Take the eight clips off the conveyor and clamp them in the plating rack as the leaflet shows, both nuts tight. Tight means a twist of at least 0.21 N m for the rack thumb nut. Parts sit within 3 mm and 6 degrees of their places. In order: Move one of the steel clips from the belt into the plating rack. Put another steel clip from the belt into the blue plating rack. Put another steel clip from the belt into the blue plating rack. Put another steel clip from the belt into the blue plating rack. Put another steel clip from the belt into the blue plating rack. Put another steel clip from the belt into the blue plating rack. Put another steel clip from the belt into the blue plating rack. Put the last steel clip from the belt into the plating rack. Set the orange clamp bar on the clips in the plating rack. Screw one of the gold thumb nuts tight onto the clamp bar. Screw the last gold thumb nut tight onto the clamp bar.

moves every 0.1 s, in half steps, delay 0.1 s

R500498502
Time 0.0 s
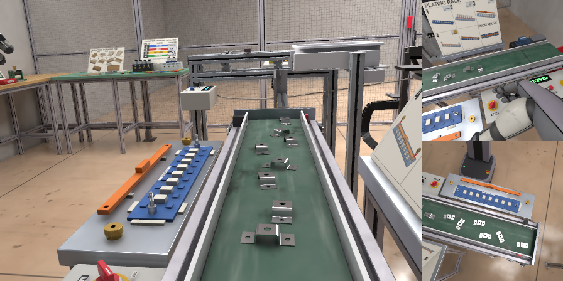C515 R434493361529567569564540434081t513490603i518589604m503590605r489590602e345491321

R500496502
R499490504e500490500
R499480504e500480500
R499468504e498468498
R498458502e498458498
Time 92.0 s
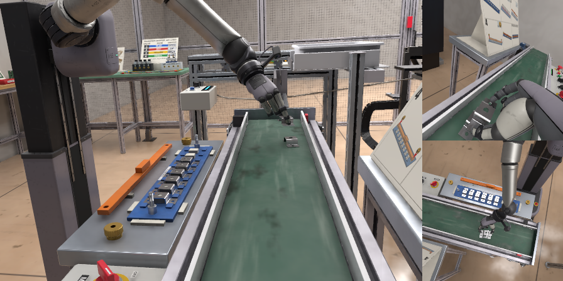C515 R540543454547588501501500400031t513510605i512570605m505538553r491536547e459458471

hold
hold
hold
hold
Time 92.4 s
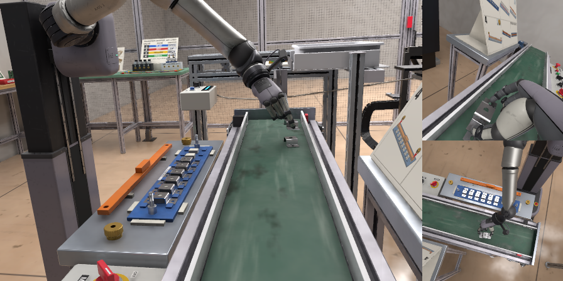C515 R542545453548588500499500400031t513510605i512570605m505538553r491536547e461461473

hold
R498496501
hold
R496496501500502500500
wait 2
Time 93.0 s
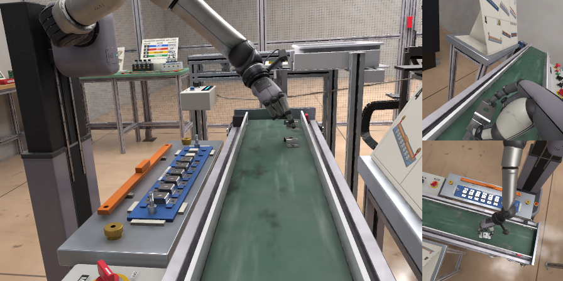C515 R542544453548588499499500400031t513510605i512570605m505538553r491536547e461461473

hold
R502496501499498498500
R504496499499496498500
R504496499
hold
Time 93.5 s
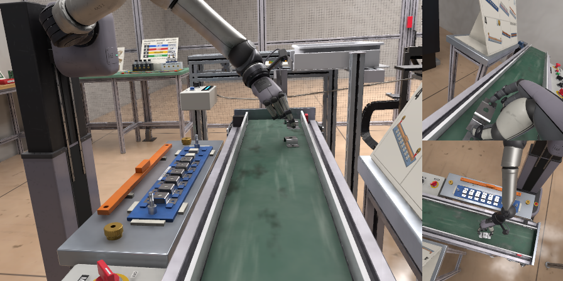C515 R542544453548588500499500400031t513510605i512570605m505538553r491536547e461461473

hold
hold
R497498503498500501500
hold
hold
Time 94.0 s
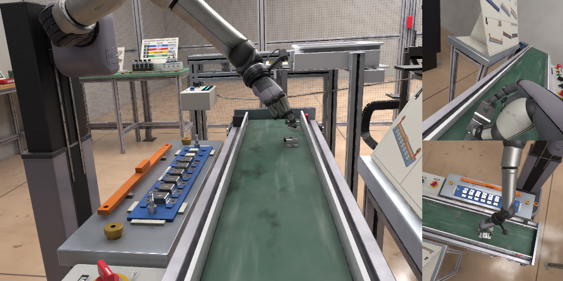C515 R542544452548588500500500400031t513510605i512570605m505538553r491536547e461461473

hold
R499498504500502500500
hold
hold
hold
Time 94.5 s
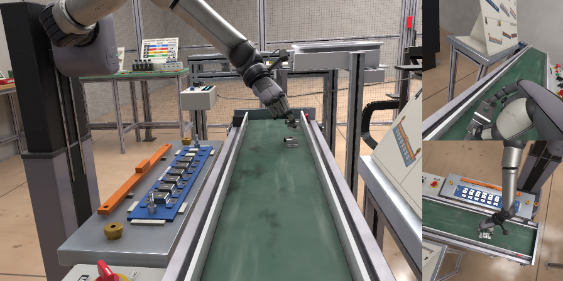C515 R542544452548588499499500400031t513510605i512570605m505538553r491536547e461461473

hold
hold
hold
R498496501500498500500
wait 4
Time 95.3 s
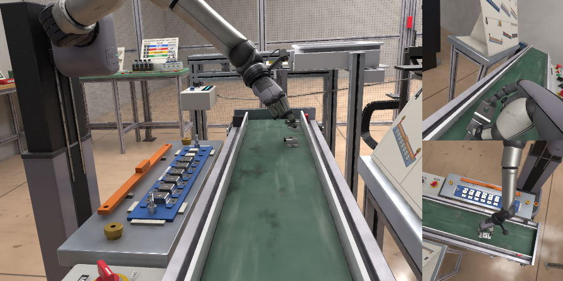C515 R542544452548588500500500400031t513510605i512570605m505538553r491536547e461461473

hold
R497498503
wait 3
R499498502502500499500
hold
hold
R499496504
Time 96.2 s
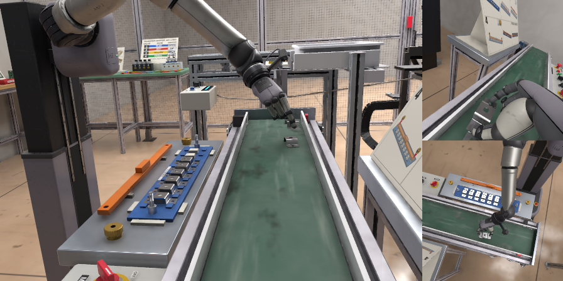C515 R542544452548588500500501400031t513510605i512570605m505538553r491536547e461461472

hold
hold
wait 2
R499498502498502499500
hold
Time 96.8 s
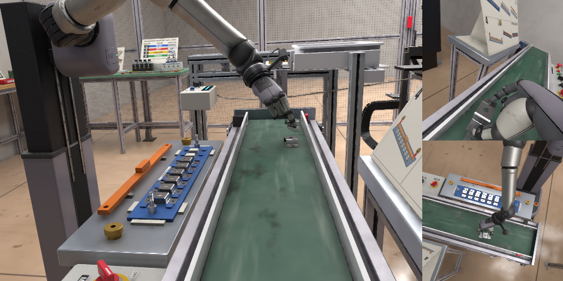C515 R542544453548588500500501400031t513510605i512570605m505538553r491536547e461461473

R499498502498502501500
hold
hold
hold
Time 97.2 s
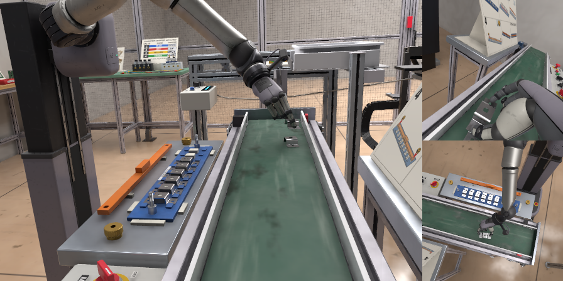C515 R542544452548588499499500400031t513510605i512570605m505538553r491536547e461461473

R499498502500498500500
R499498502500496500500
hold
hold
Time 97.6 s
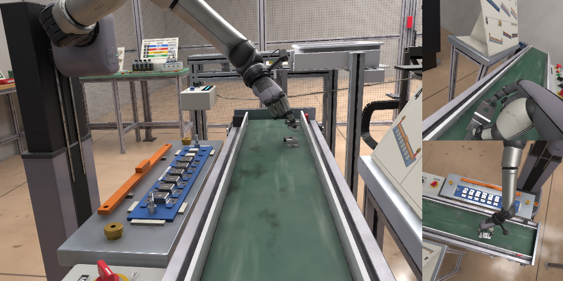C515 R542544453548588500500500400031t513510605i512570605m505538553r491536547e461461473

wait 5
R497498503499502498500
hold
hold
R499496502500502500500
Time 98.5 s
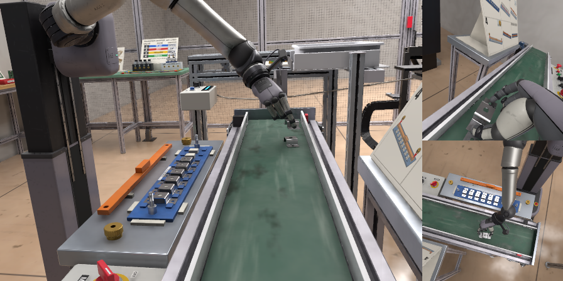C515 R542544453548588500500500400031t513510605i512570605m505538553r491536547e461461473

hold
hold
hold
hold
hold
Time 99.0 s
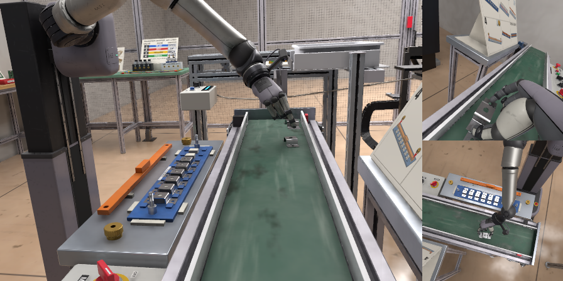C515 R542544453548588499499500400031t513510605i512570605m505538553r491536547e461461473

R498498501500498500500
R498498501500494500500
hold
hold
hold
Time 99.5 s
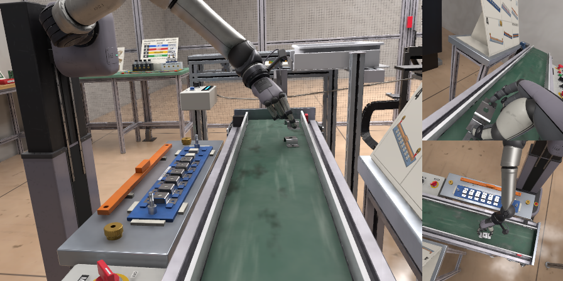C515 R542544452548588501501500400031t513510605i512570605m505538553r491536547e461461472

R499496504500504500500
R499496504500506500500
hold
hold
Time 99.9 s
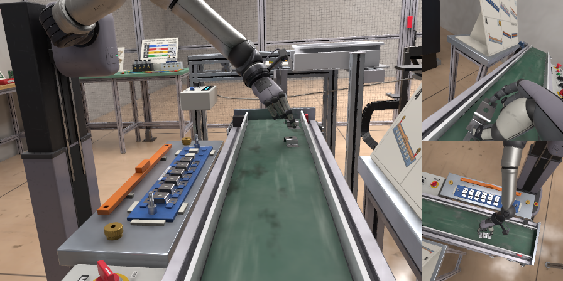C515 R542544452548588500499500400031t513510605i512570605m505538553r491536547e461461473

hold
hold
R499498502498500501500
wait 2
R498498501500498500500
